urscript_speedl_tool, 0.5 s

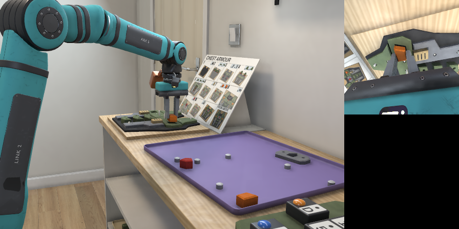R -2 271 1279, -1 100 2, -93 0 -36, 23. Base. Camera 333, 0 21 98, 100 0 0

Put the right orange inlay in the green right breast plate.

speedl(in_tool([0.001, 0.002, 0.023, 0.00, -0.01, 0.00]), a=5)
rq_move(225)
set_base([0.000, 0.000, 0.000])
